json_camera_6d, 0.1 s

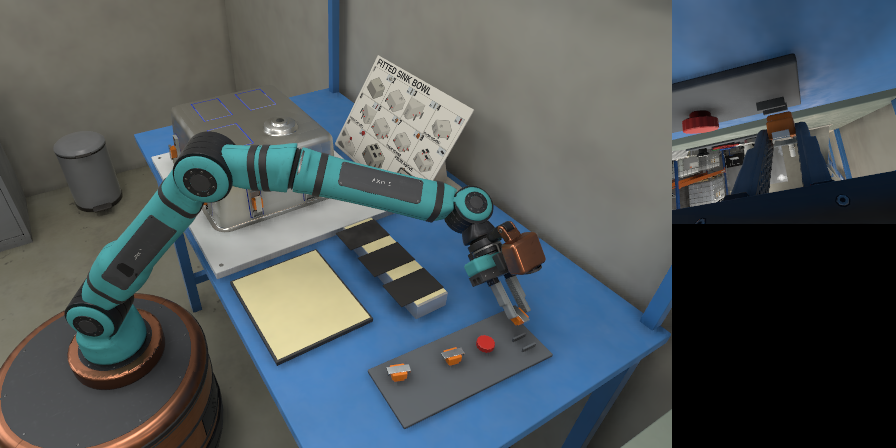R 359 170 996, 37 89 -26, 90 -28 34, 23. Base. Camera 794, 0 -78 -63
{"arm": {"position": [0.359, 0.170, 0.996], "rotation": [-0.231, 0.359, 0.904, 0.899, -0.276, 0.340], "gripper": 0.023}, "base": [0.000, 0.000, 0.000]}

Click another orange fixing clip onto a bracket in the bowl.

{"arm": {"position": [0.359, 0.165, 0.992], "rotation": [-0.230, 0.360, 0.904, 0.899, -0.277, 0.339], "gripper": 0.000}, "base": [0.000, 0.000, 0.000]}
